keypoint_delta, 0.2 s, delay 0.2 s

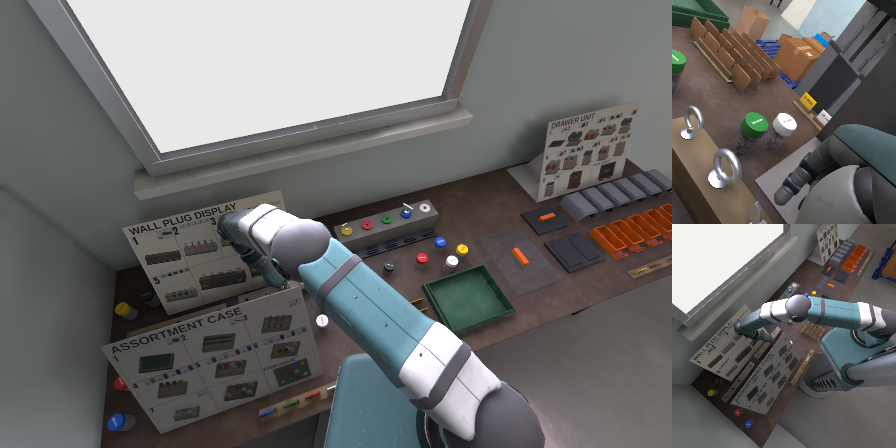R -157 826 368, 10 99 8, 60 0 -80, 14, tips 15 26 125, 15 68 125, 7 44 75. Base. Camera 910, 0 82 58, 100 0 0

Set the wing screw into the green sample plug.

R501516501498500505504500498t500500500i499500500m500500500 B500500500
